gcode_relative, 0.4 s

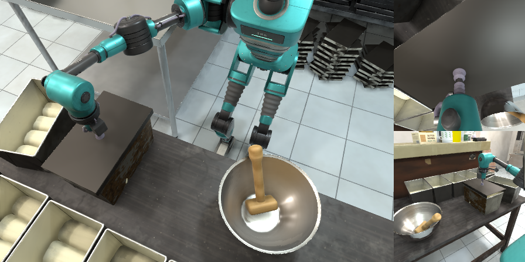R 611 -299 954, 0 0 -100, -97 25 0, 0. Camera 850 111 1588, -48 -23 -85, -41 91 -2

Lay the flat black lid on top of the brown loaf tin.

G91 G1 X-0.9 Y0.1 Z-18.6
